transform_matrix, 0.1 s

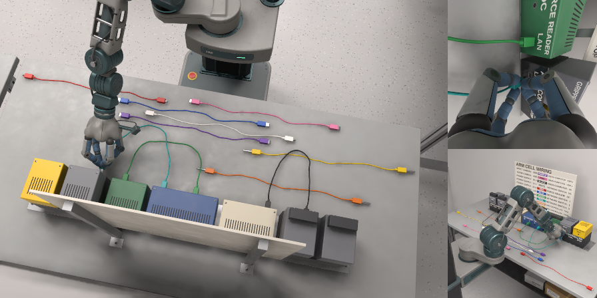R 617 -270 59, 70 -5 -71, 48 -71 52, 8, tips 0 -19 155, 9 0 151, 0 9 151, -20 0 156. Base. Camera 927 152 1248, -33 -5 -94, -17 98 1
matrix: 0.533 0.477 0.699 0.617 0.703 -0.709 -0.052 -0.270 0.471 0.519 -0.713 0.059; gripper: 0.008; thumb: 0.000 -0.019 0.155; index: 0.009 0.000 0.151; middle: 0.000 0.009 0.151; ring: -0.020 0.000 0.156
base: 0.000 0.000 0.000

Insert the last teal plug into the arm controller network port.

matrix: 0.536 0.473 0.699 0.618 0.700 -0.712 -0.055 -0.269 0.472 0.519 -0.713 0.059; gripper: 0.000; thumb: 0.000 0.000 0.143; index: -0.013 0.000 0.135; middle: 0.000 -0.013 0.134; ring: 0.015 0.001 0.131
